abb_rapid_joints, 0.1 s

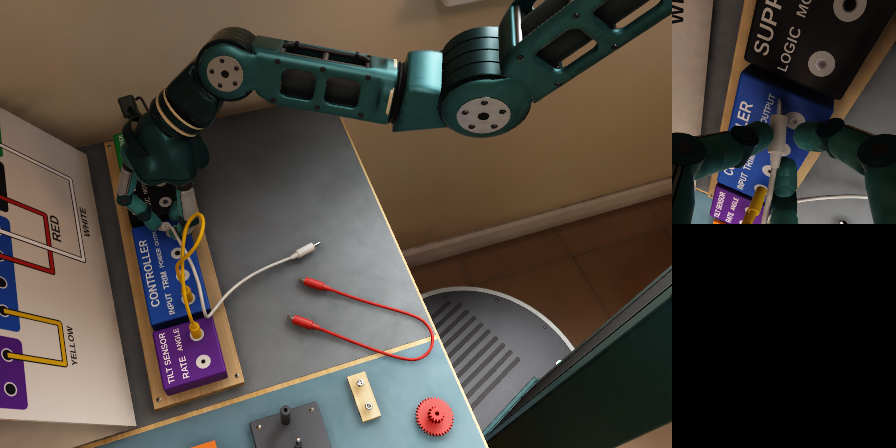R joints -41 22 71 27 -51 160, 417 390 74, -11 24 -96, -57 -81 -14, 18, tips 0 -17 152, 15 8 152, -16 9 152. Torso joints 774. Base. Camera -5 544 757, 35 -39 -85, -68 -73 6
MoveAbsJ [-40.6,22.4,71.1,27.4,-51.0,160.5], vmax, fine, tool0;
g_MoveTo 18.3;
Set_thumb [0.0,-17.4,152.3];
Set_index [14.6,8.4,152.1];
Set_middle [-15.6,9.0,152.4];
Set_torso [773.6];
Set_base [0.0,0.0,0.0];

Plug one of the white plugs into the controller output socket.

MoveAbsJ [-40.9,22.8,71.1,26.1,-51.4,161.1], vmax, fine, tool0;
g_MoveTo 12.1;
Set_thumb [0.0,-15.3,152.2];
Set_index [10.5,6.4,152.1];
Set_middle [-14.2,8.1,152.4];
Set_base [0.2,0.0,0.0];
